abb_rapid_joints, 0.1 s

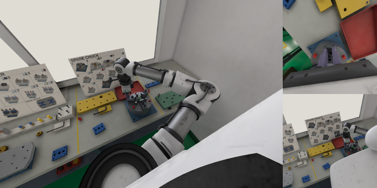R joints 77 95 -85 119 97 -92 -35, 644 -127 977, 0 0 -100, 97 -23 0, 15. Torso joints 665. Base. Head -26 49. Camera 240 -34 1454, 60 -29 -75, -44 -90 0
MoveAbsJ [77.3,95.4,-84.5,118.8,97.3,-92.0,-34.7], vmax, fine, tool0;
g_MoveTo 15.3;
Set_torso [664.6];
Set_base [0.0,0.0,0.0];
Set_head [-25.8,48.6];

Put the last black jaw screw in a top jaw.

MoveAbsJ [77.4,95.4,-84.9,118.8,97.1,-91.7,-25.0], vmax, fine, tool0;
g_MoveTo 0.0;
Set_base [0.0,0.1,0.0];
